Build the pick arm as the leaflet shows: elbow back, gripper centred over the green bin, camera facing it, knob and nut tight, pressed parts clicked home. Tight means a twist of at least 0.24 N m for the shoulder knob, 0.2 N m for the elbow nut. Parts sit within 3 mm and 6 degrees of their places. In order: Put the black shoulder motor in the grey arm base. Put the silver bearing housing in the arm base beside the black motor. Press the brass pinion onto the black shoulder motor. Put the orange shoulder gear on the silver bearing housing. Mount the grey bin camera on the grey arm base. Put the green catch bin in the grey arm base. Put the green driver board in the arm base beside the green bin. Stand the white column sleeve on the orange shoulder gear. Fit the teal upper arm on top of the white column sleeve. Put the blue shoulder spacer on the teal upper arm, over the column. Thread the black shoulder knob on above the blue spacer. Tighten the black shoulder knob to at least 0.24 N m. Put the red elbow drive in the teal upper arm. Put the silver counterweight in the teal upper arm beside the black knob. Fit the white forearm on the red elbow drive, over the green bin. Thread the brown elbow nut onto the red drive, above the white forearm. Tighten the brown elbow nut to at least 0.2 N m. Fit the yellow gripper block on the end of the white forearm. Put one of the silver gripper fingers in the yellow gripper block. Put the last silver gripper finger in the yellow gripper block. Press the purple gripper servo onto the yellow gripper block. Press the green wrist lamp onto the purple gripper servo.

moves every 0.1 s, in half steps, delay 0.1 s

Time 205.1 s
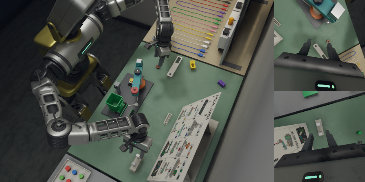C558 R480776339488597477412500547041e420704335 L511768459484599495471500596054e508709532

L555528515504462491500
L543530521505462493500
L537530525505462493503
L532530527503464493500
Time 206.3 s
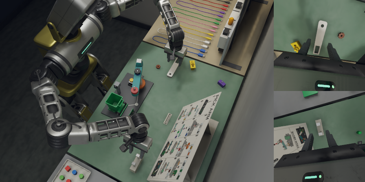C558 R481776339488597477412500547041e420704335 L533793474500600500413500549057e506716537

L500508500500500500500
hold
hold
hold
L499516502e504500495
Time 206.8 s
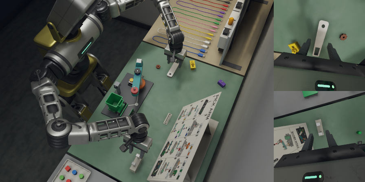C558 R480776339488597477412500547041e420704335 L533796474500600500413500548057e506717536

L498532504e505502493
L499538502
L502536501
L500530500
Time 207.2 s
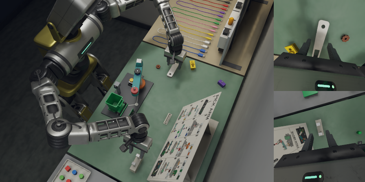C558 R480776339488597477412500547041e420704335 L533801474500600500413500549057e507718535

L500522500
L500512500
hold
hold
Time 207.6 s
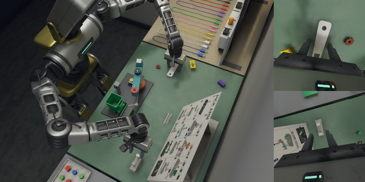C558 R480776339488597477412500547041e420704335 L533806474500600500413500549057e507720534

L500498500500500500460
L500498500500500500460
L500500500500500500461
L500500500
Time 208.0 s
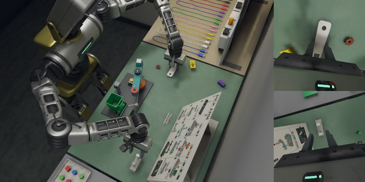C558 R480776339488597477412500547041e420704335 L533806474500600500413500549031e507720534

hold
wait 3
L500476500
L499448497500498500500
L497420488500492500500
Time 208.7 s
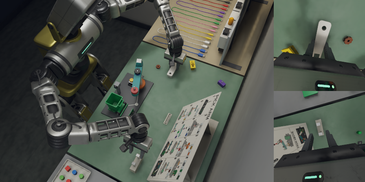C558 R481776339488597477412500547041e420704335 L533803474500600500413500548031e507719534

L492408474500484500500
L488412458500474500500
L485424445502466501500
L482442437502462501500e521470452
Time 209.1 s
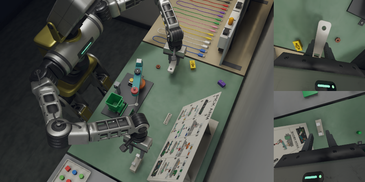C558 R480776339488597477412500547041e420704335 L531785467500600499406501535031e507714535

L482458437500462500500
L482470437499462502500
L483476438499462502500
L483478438500462500500
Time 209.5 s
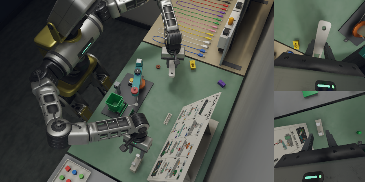C558 R480776339488597477412500547041e420704335 L527777456500600500401500511031e511709525

L482478437498462499500
L481476439498460499500
L479476443500460500500
L473478447500462500500
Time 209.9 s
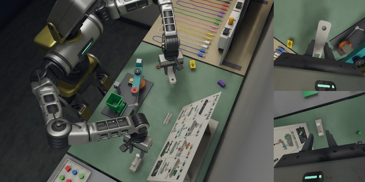C558 R480776339488597477412500547041e420704335 L523771441500600500402500479031e514706514

L470478448500462500500
L466478452500462500500e500478454
L465478456500462500500
L460478461500462500500
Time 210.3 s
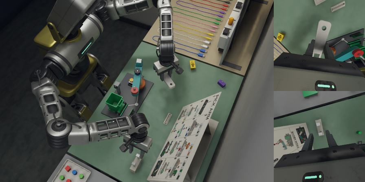C558 R480776339488597477412500547041e420704335 L517767432500600500410500456031e515703503

L456478465500460500500
L450476469500460500500
L447476472500462500500
L443478475500462500500
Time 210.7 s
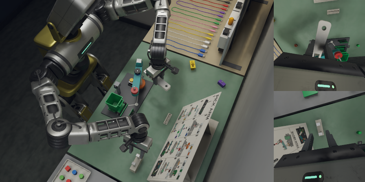C558 R480776339488597477412500547041e420704335 L507761423500600500429500429031e514698495

L441478481499462502500
L437478485499462502500
L431476487500460500500
L430476489500460500500
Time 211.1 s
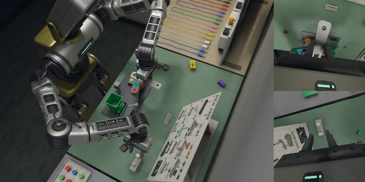C558 R480776339488597477412500547041e420704335 L495757420500600500449500414031e512694490

L430478489500462500500e480464471
L430478489500462500500
L430478489500460500500
L430478489499460502500
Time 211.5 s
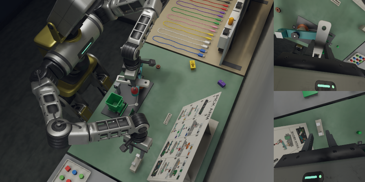C558 R480776339488597477412500547041e420704335 L479752417501600500479500402031e508687483

L430482489499462502500
L435500489500464500500
L443522490502468501500
L465534496501480503500
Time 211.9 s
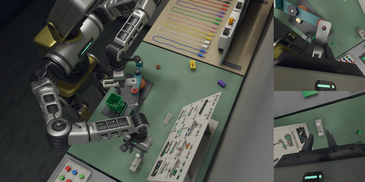C558 R480776339488597477412500547041e420704335 L464750415501600500506500400031e502681476

L485536500499490502500
L496522500
L498508499
hold
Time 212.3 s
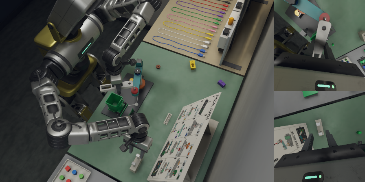C558 R481776339488597477412500547041e420704335 L461756414500600500513500401031e501682471

hold
hold
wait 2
L513506501
L523512502
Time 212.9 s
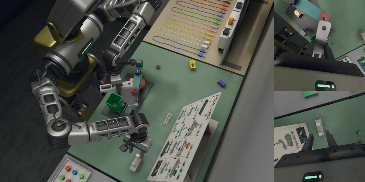C558 R480776339488597477412500547041e420704335 L461756414500600500513500401031e501682471

L525512502
L521510503
L511514500
L504518500
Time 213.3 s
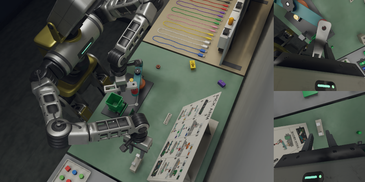C558 R480776339488597477412500547041e420704335 L466759415499600500513500401031e503683473

L500520500
L500522500
L500522500
L500522500
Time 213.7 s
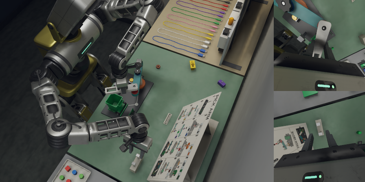C558 R480776339488597477412500547041e420704335 L466763415500600500513500401031e504685472

L500520500
L500516500
L500508500
hold
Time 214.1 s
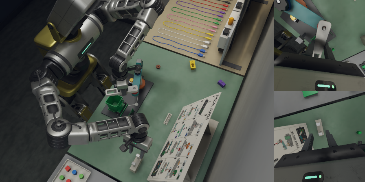C558 R480776339488597477412500547041e420704335 L466767415500600500513500401031e504687471

hold
L500500500499500502513
hold
hold
L500500500
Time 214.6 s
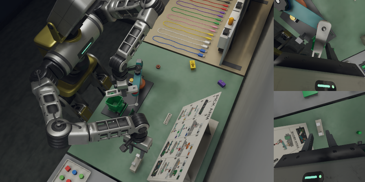C558 R480776339488597477412500547041e420704335 L466767415499600500513500401044e504687471

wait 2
L500476500
L504448502
L518424510500498500500
L536420522502496501503
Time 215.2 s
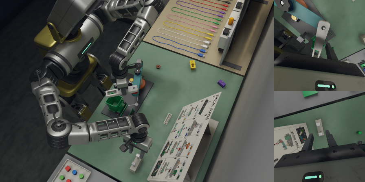C558 R480776339488597477412500547041e420704335 L466762415499600499513500401044e504685473

L562450538502492501500
L582490551500490500500
L589520561501490498500
L586534564501490498500
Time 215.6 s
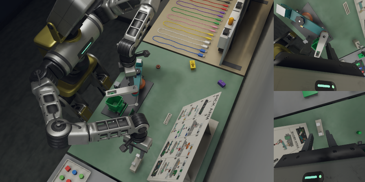C558 R480776339488597477412500547041e420704335 L478751422499600500518500402047e507683488

L579540569501490498500
L573540578500490500500e507526593
L562538588500490500500
L551536592501490498500
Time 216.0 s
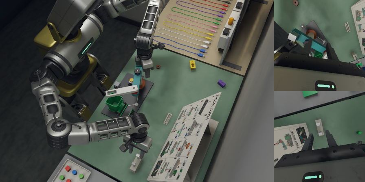C558 R481776339488597477412500547041e420704335 L495759437499600500525500403047e510689506

L540534598501490498500
L534536602503492499500
L530542601502492501500
L527552593500492500500
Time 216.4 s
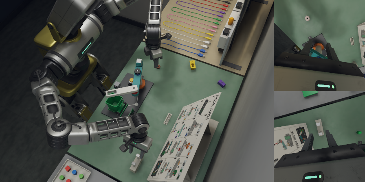C558 R480776339488597477412500547041e420704335 L505767458500600500532500405047e507697529

L522566575501494498500
L516576557501496498500
L510582537502496501500
L506582522e500538509
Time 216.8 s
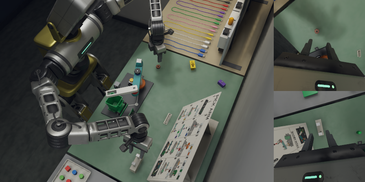C558 R480776339488597477412500547041e420704335 L509778473500600500536500407047e500707544

L504568511e505534498
L503548503e505524498
L501524498e503510497
hold
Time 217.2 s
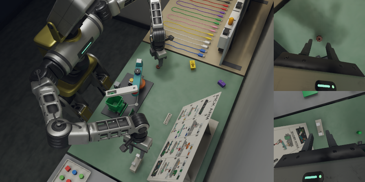C558 R480777339488597477412500548041e420704335 L510794477499600500537501407047e501714544

hold
hold
L500500500
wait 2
L499516502
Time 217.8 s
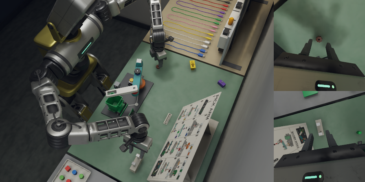C558 R480776339488597477412500547041e420704335 L510796477499600500537500407047e501714544

L499532502500502500500
L499540502
L500536500
L500530500
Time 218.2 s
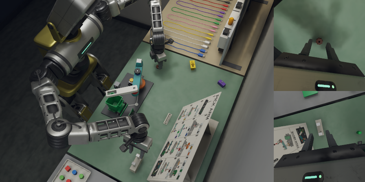C558 R480776339488597477412500547041e420704335 L510801477499600500536500407047e502716542

L500520500
L499510502
hold
hold
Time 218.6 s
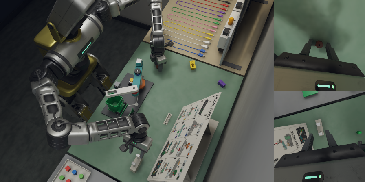C558 R480776339488597477412500547041e420704335 L510806478499600500536500407047e503718541

L500500500498500499460
L500500500500500500460
L500500500500500500460
hold
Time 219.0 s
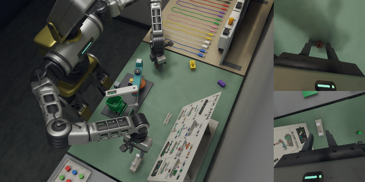C558 R480776339488597477412500547041e420704335 L510806478500600500537500407047e503718542

hold
L498500499500500500471
hold
L500500500
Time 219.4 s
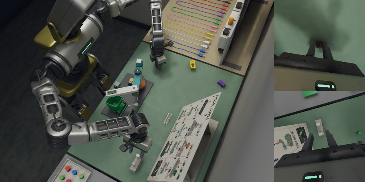C558 R480776339488597477412500547041e420704335 L510806478500600500537500407023e503718542

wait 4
L501478498
L500454496
L496430483
L495418467e507468490
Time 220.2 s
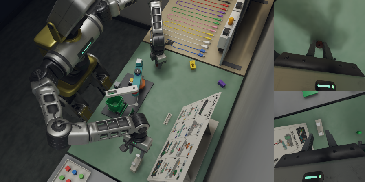C558 R481776339488597477412500547041e420704335 L510801477500600500536500407023e502716543

L492420444
L491434426
L488448412
L486454407
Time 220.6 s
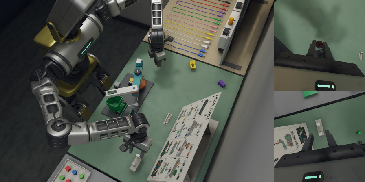C558 R480776339488597477412500547041e420704335 L509785466500600500536500407023e506710536

L483456405e531470404
L477456407e523466407
L469454410
L461452415
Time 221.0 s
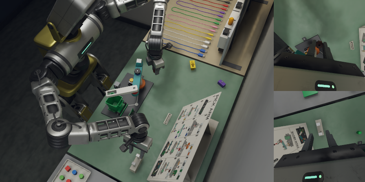C558 R480776339488597477412500547041e420704335 L505775447500600500537500407023e513703516

L451452422
L442452429
L434450436
L430450441
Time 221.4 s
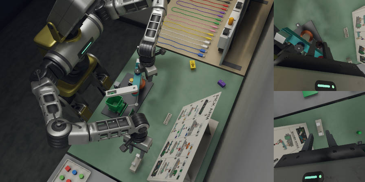C558 R480776339488597477412500547041e420704335 L495765430500600500537500407023e514698498

L431454448
L438462453e476468439
L455486467
L475508482
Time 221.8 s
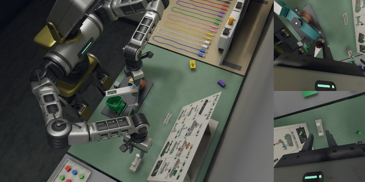C558 R480776339488597477412500548041e420704335 L480756418500600500537500407023e510691484

L492512494
hold
hold
hold
hold
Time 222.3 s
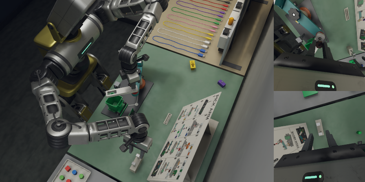C558 R480776339488597477412500547041e420704335 L477757416500600500537500407023e509691480

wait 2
L508508501
L514516504
L512520503
L504518502
L500516500
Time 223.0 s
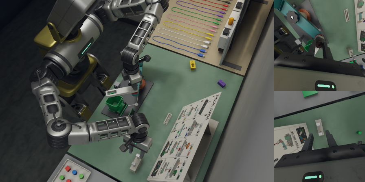C558 R481776339488597477412500547041e420704335 L479759416499600500536500407023e509692481

L500514500
hold
L500502500
hold
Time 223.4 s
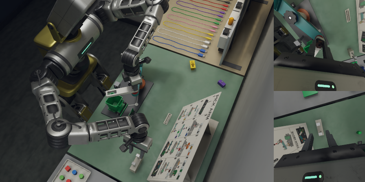C558 R480776339488597477412500547041e420704335 L479762417500600500537500407023e510693481

hold
L500502500500544500500
L500502500500588500500
L500502500500608500500
L500502500500610500500
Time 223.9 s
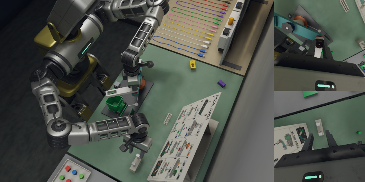C558 R480776339488597477412500547041e420704335 L479762416500600500497500400023e510695481

L502502501500610500500
L502502501500610500500
L501502503500610500500e504512502
L501502503500610500500
